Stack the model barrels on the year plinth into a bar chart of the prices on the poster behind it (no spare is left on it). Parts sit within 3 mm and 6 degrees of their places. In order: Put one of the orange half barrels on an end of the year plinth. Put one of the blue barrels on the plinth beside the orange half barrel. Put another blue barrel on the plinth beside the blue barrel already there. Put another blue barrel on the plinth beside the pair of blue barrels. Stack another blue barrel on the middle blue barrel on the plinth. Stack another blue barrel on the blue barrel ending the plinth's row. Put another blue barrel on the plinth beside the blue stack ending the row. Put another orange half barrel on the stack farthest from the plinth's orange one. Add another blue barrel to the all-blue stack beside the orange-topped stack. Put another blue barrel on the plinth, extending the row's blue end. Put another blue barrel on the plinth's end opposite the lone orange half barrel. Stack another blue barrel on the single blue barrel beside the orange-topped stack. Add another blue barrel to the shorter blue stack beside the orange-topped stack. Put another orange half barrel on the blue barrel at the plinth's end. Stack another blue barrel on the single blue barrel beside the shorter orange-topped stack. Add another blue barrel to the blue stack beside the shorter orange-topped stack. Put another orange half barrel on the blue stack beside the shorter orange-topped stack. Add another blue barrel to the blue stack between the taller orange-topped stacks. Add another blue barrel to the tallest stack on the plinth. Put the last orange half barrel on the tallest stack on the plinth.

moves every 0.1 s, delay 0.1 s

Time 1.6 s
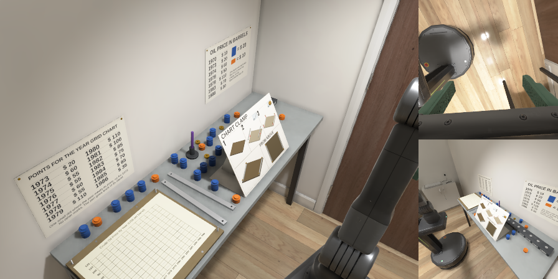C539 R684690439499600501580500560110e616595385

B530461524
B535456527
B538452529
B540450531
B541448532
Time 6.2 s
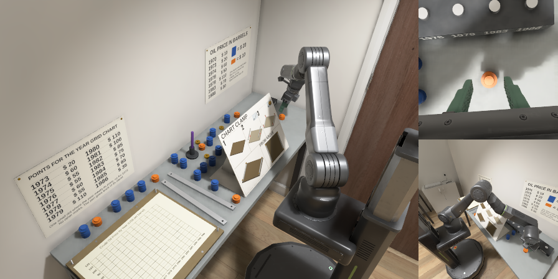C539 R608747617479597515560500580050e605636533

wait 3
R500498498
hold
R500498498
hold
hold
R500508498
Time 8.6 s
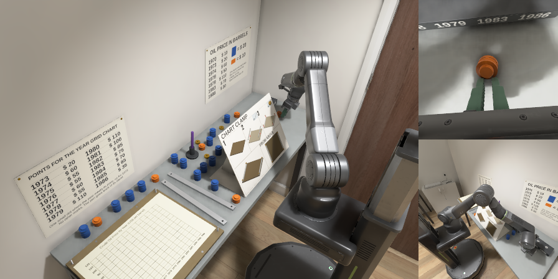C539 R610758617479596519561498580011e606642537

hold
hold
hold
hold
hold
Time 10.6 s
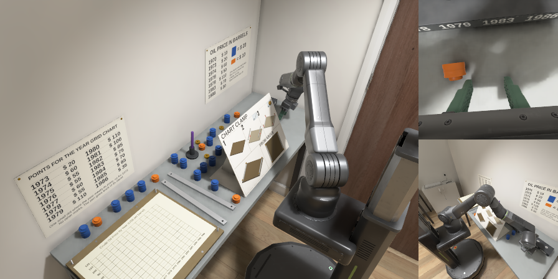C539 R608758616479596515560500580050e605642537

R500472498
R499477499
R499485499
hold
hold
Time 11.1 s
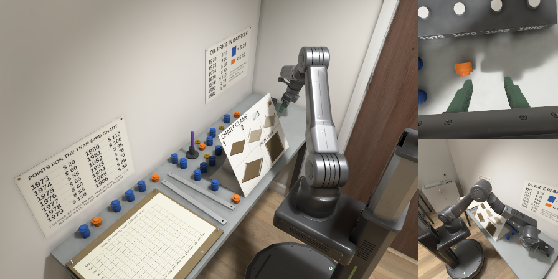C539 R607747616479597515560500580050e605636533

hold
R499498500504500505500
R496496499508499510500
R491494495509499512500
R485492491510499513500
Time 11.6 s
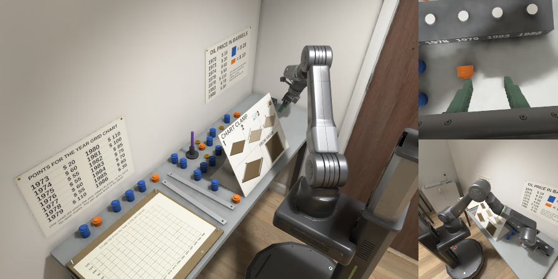C539 R606746616469593522559500581050e607634532

R480490488511499514500
R479489486510499514500
R483490489510498514500
R488494493510498514500
R493500497509499513500
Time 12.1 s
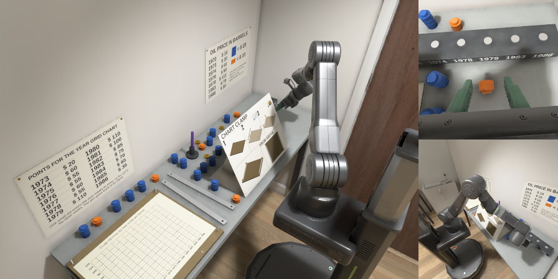C539 R596742610447576537557500582050e611628526

R496506498508499512500
R499509499506499508500
R500508499
R499504499
hold
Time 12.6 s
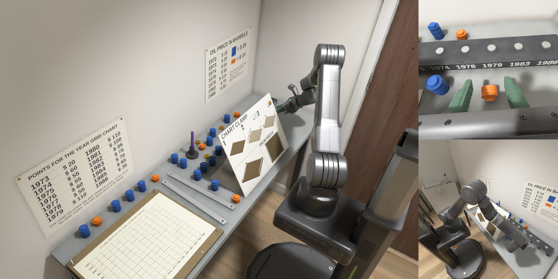C539 R595745610436564543556500583050e618632529

R500500499
hold
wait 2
R500507498
R500515498
R500520499500501500500
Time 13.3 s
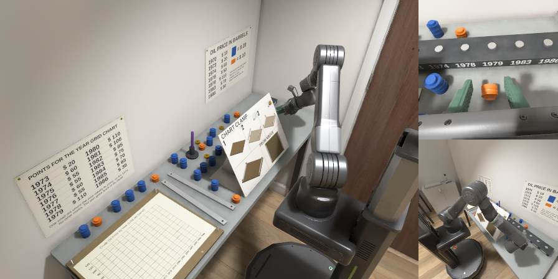C539 R595748610436564543556500583050e618633530

R500521500
R500520499
R500517499
R500511499
R501506499
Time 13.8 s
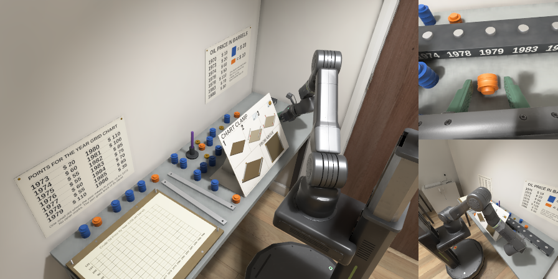C539 R595759610437564544557500582050e619641535

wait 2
R500499499500500500460
R500499499500500500460
R500499499500500500460
hold
R499499499501500500460
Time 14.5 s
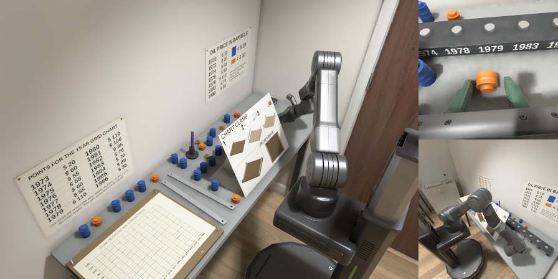C539 R595760610437564544557501582049e619642536

R499499499501500500468
hold
hold
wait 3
R501491499
R501481500499499500500
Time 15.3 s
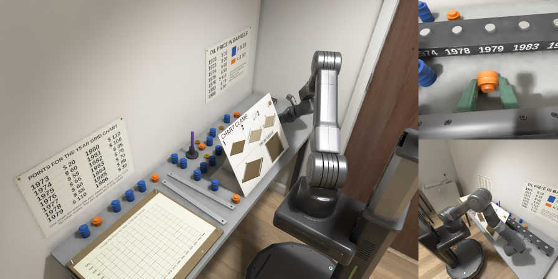C539 R595760610437564544557500582032e619642536

R498470499498498498500
R494464498496496495500
R489469496494494491500
R485479495493492488500
R483486495492491486500
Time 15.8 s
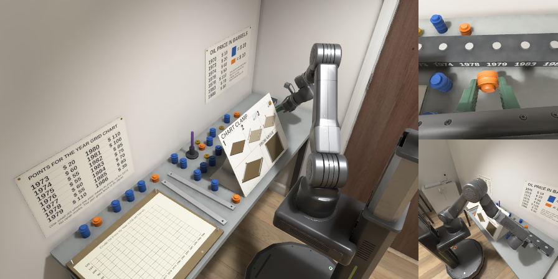C539 R592745609440572535551501586032e614631529

R482488495492491486500
R479490494493491486500
R476490494494490486500
R474491492494490485500
R472492490495491485500
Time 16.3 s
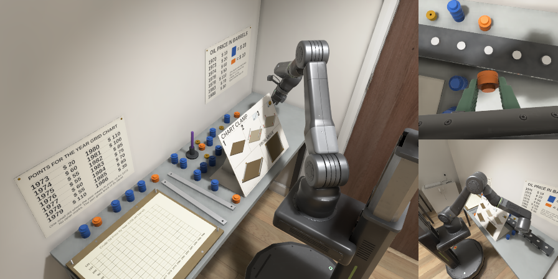C539 R581739606458590515535501594032e600627525

R471494489496491485500
R470495488496490485500
R470495486496490485500
R470495484497490485500
R470495482498490485500
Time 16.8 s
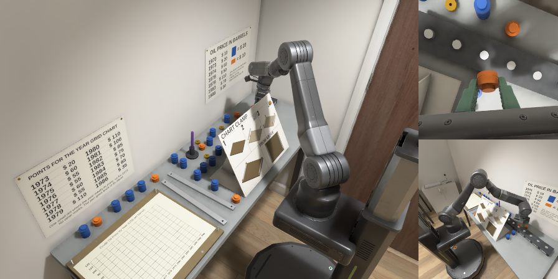C539 R564736600484599502517501599032e583627522

R469496482498490485500
R471498481499490485500
R473500480499490485500
R475500479500490485500
R476500479501490485500
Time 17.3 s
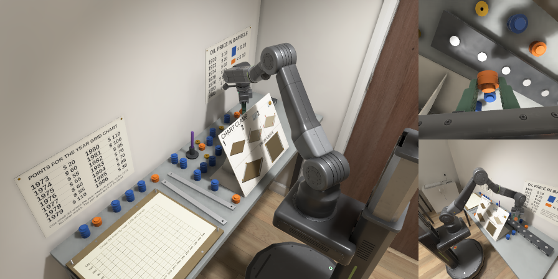C539 R549735590513599500498500600032e567628516

R478501480501490485500
R479502482501490485500
R480503483502490485500
R481504483503490485500
R482505483504489485500
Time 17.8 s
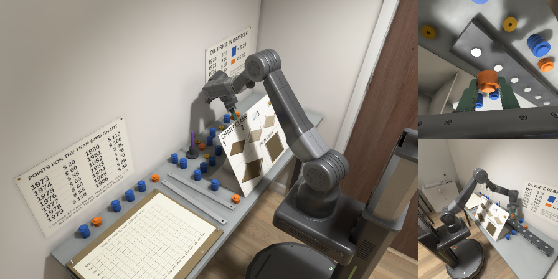C539 R537736580540591508479500598032e552631509

R483506484504489486500
R483509485504491487500
R484512488504492489500
R490513491503494492500
R497511494
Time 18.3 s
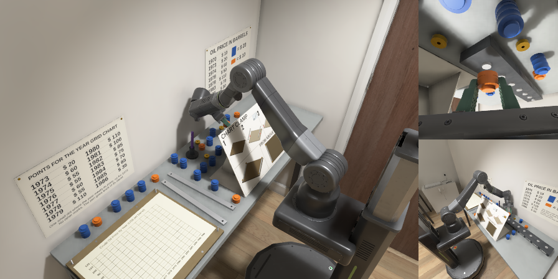C539 R527742572558578524462500592032e539638503

R500506497
R501501499500500500500
hold
hold
R508504503
R516509506
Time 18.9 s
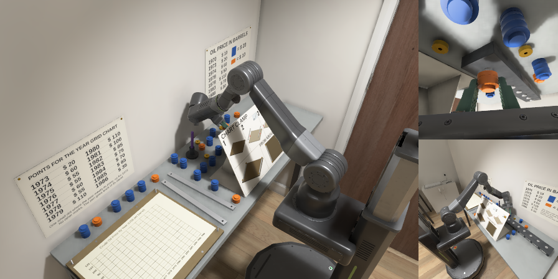C539 R527744571559577525461500592032e537640503

R520512507
R519512505
R513511503
R507509502
R503506501
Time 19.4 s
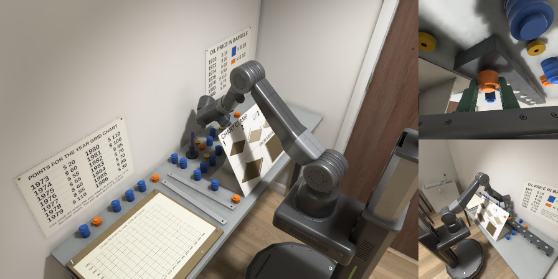C539 R536751575559577525461500592032e539641507

R502506500
R501508500
R501509500
hold
R502509500
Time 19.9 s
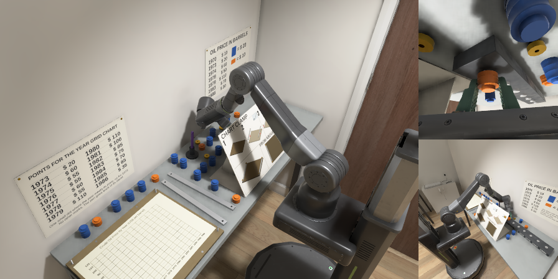C539 R536751575560576526461499592032e539643507

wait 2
R502500500
R502493500
R502492501
R501496500
R501507500
R500514500
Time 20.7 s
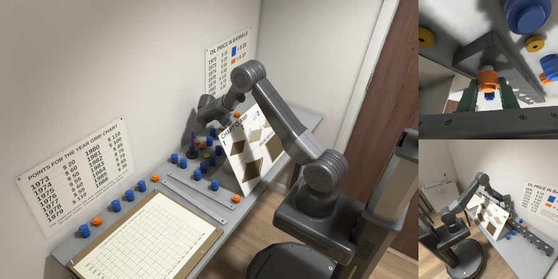C539 R536749575559577525461500592032e540641507

R500510500
hold
hold
R500500500500500500500
hold
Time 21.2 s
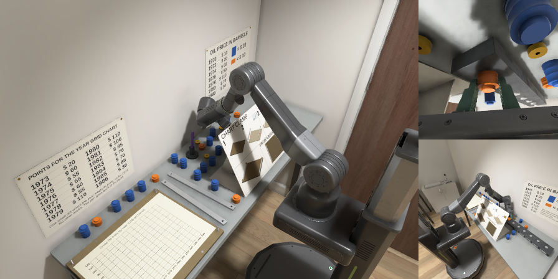C539 R536752575559577525461500592032e539643508

hold
hold
R501499499
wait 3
R500499499500500500518
hold
hold
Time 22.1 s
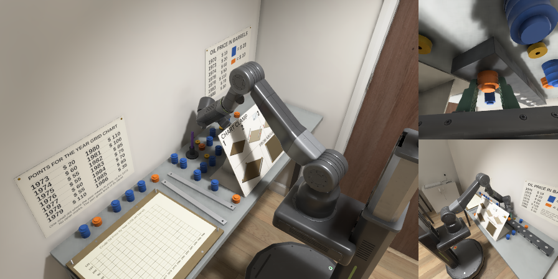C539 R536752575559577525461500592032e539643508

hold
hold
hold
R501498499
R500490499500500501500
R499481497500501501500
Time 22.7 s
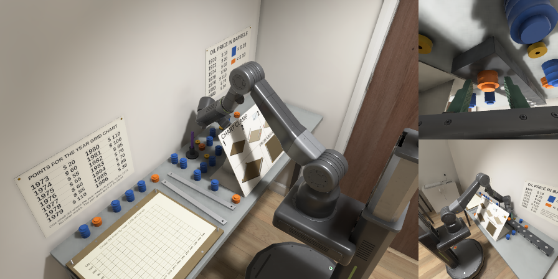C539 R536752575559577525461500592050e539643508

R499472494500504502500
R499469491499509503500
R498475488499513504500
R497485484499516505500
R495491482499517505500
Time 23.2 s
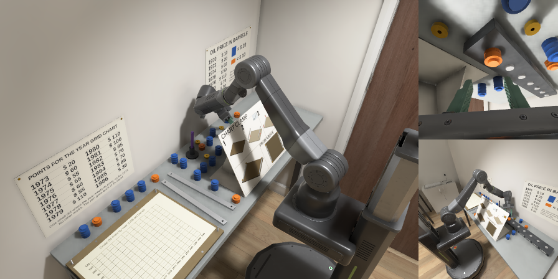C539 R535739571557580515475499597050e543635504

R493493482499518505500
R491495480499518506500
R490496478500518506500
R489496475500517505500
R487496472500517505500
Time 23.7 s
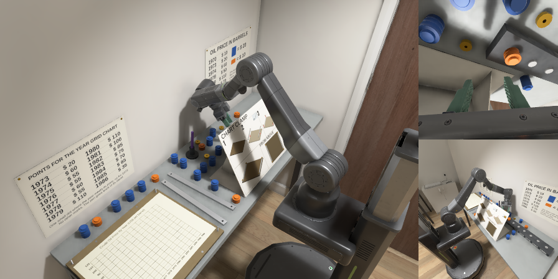C539 R531736560551586496509499600050e544632502

R486496469501518505500
R485497467501518504500
R482499466501518504500
R480499467501518504500
R481499467502518504500
